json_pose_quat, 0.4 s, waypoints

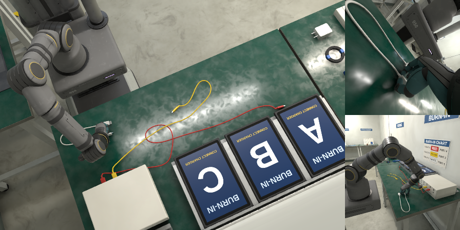R 380 15 779, 3 17 -99, -98 18 1, 0, tips 15 28 91, 16 46 92, 5 37 62. Base. Camera 869 174 2081, -33 8 -94, 40 91 -7
{"arm": {"position": [0.380, 0.015, 0.779], "rotation": [0.065, -0.637, 0.766, 0.057], "gripper": 0.000, "thumb": [0.015, 0.028, 0.091], "index": [0.016, 0.046, 0.092], "middle": [0.005, 0.037, 0.062]}, "base": [0.000, 0.000, 0.000]}

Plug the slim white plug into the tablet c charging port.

{"arm": {"position": [0.380, 0.015, 0.778], "thumb": [0.015, 0.032, 0.089], "index": [0.016, 0.044, 0.090], "middle": [0.005, 0.037, 0.059]}}
